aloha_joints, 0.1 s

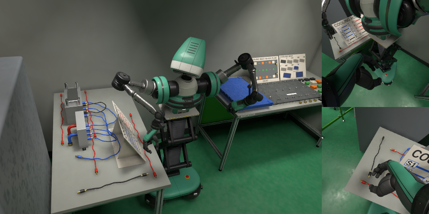R joints -3 116 1 132 -102 74 -31, 397 -358 1052, 33 25 -91, -2 -96 -27, 28, tips 15 25 124, 24 68 125, 7 68 125, -10 41 65, -21 39 59. L joints -2 132 0 117 -20 88 94, 254 291 1143, -35 20 -92, 32 94 9, 29, tips 15 -25 124, 24 -69 125, 7 -68 125, -10 -40 66, -21 -39 60. Torso joints 319. Base. Camera 1390 -746 2093, -76 32 -56, 33 94 8
[-0.030, 2.302, -0.001, 2.050, -0.347, 1.539, 1.644, 0.30, 0.015, -0.025, 0.124, 0.024, -0.069, 0.125, 0.007, -0.068, 0.125, -0.010, -0.040, 0.066, -0.021, -0.039, 0.060, -0.053, 2.022, 0.010, 2.306, -1.778, 1.297, -0.535, 0.29, 0.015, 0.025, 0.124, 0.024, 0.068, 0.125, 0.007, 0.068, 0.125, -0.010, 0.041, 0.065, -0.021, 0.039, 0.059, 0.319, 0.000, 0.000, 0.000]

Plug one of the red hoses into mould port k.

[-0.031, 2.302, 0.000, 2.049, -0.347, 1.539, 1.644, 0.30, 0.015, -0.025, 0.124, 0.024, -0.069, 0.125, 0.007, -0.069, 0.125, -0.010, -0.040, 0.066, -0.021, -0.040, 0.059, -0.238, 2.001, 0.016, 2.301, -1.933, 1.220, -0.423, 0.29, 0.015, 0.025, 0.124, 0.024, 0.068, 0.125, 0.006, 0.069, 0.125, -0.010, 0.041, 0.066, -0.021, 0.039, 0.059, 0.319, 0.000, 0.000, 0.000]
